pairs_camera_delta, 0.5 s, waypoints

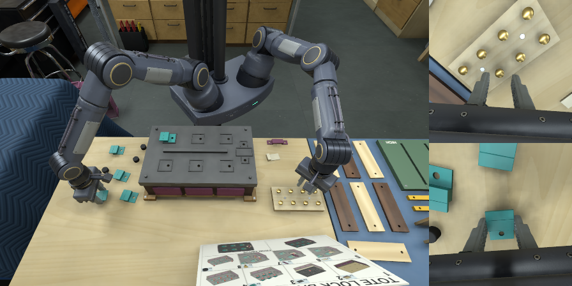R -422 194 797, 1 59 81, 7 81 -59, 39. L 322 156 760, 1 59 81, -69 -58 43, 33. Base. Camera 770, -1 -59 -81

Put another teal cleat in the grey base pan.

R: position x=+82 y=-91 z=-73 rotation rx=+0.4 ry=+19.9 rz=+27.1 grip=-10 | L: position x=+0 y=+0 z=+0 | base forward=+0 left=+0 turn_left=+0.0
